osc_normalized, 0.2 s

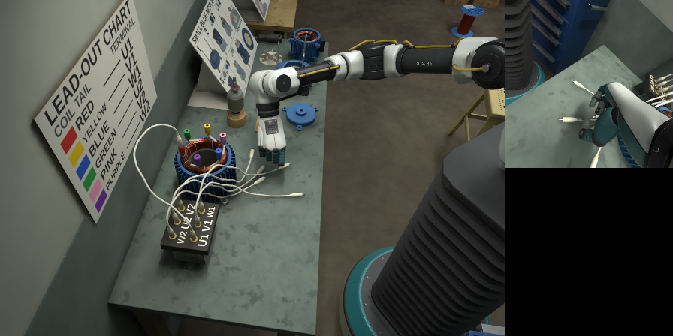R 388 -462 62, -10 2 -99, 44 90 -3, 14, tips 17 27 107, 17 68 108, 6 44 74, -10 40 66, -21 39 60. Base. Camera 834 143 911, -33 -55 -77, -86 51 0

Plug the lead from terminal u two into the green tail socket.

[-0.101, -0.013, -0.075, 0.106, 0.064, -0.017, 0.70, 0.000, 0.000, 0.000, 0.000, 0.000, 0.000, 0.000, 0.000, 0.000, 0.000, 0.000, 0.000, 0.000, 0.000, 0.000, 0.000, 0.000, 0.000]
